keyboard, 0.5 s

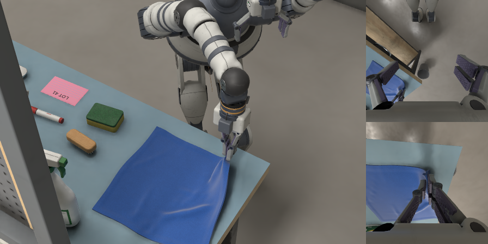R 118 1273 988, -2 99 -13, 88 -5 -48, 4. L 213 1140 1290, 0 100 0, 98 0 22, 120. Camera 2233, 0 76 65, 100 0 0

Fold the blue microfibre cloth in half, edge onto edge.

R> a60 r25 w35 i3 x4
